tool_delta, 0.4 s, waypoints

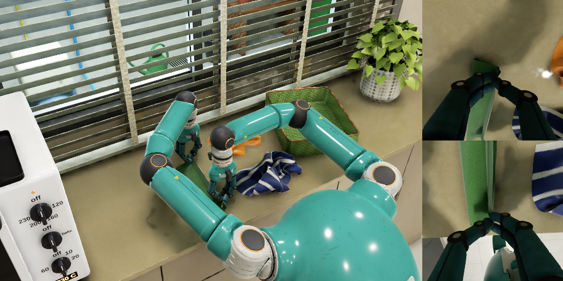R 23 988 961, 0 100 -1, 86 0 50, 0, tips 0 -9 146, 12 3 147, -12 3 147. L -90 991 1156, 0 100 0, 82 0 57, 0, tips 0 7 146, 12 -5 147, -12 -5 147. Base. Camera 1055, -1 62 78, 100 1 0

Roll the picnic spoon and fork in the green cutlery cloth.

R499532539499500500500t500510495i500494497m500494497 L497531539500500500501t500491496i500507497m500505497 B500500500
